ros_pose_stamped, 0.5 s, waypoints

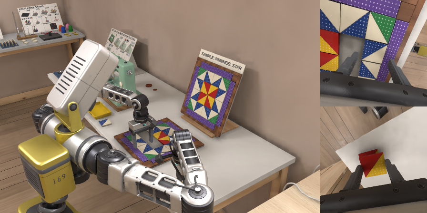R 302 -289 833, 0 0 -100, 43 90 0, 55. L 403 50 822, -1 -1 -100, -98 20 0, 74. Base. Camera -388 -931 1658, 60 65 -46, 72 -70 -4
right_pose: {position: {x: 0.3020, y: -0.2892, z: 0.8328}, orientation: {x: -0.222, y: -0.975, z: 0.001, w: 0.000}}
right_gripper: {position: 0.0550}
left_pose: {position: {x: 0.4027, y: 0.0499, z: 0.8222}, orientation: {x: 0.632, y: -0.775, z: 0.002, w: 0.006}}
left_gripper: {position: 0.0740}
base: {forward: 0.0000, left: 0.0000, turn_left: 0.000}

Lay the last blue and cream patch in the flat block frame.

right_pose: {position: {x: 0.3652, y: -0.1639, z: 0.8453}, orientation: {x: -0.466, y: -0.885, z: 0.001, w: 0.001}}
right_gripper: {position: 0.0490}
left_pose: {position: {x: 0.4116, y: 0.1840, z: 0.8276}, orientation: {x: 0.622, y: -0.783, z: 0.003, w: 0.005}}
base: {forward: 0.0000, left: 0.0001, turn_left: 0.000}
